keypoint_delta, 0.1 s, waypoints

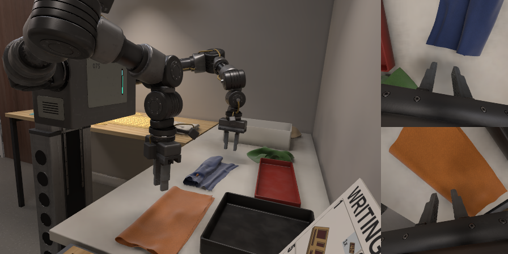R -63 293 619, -1 100 1, 57 1 -82, 26. L 188 312 1044, -1 100 1, -90 -1 43, 30. Base. Camera 1161, 1 22 98, 100 -5 0

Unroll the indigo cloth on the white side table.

R519501522498499497503499501 L501503490499500501498500499 B500500500
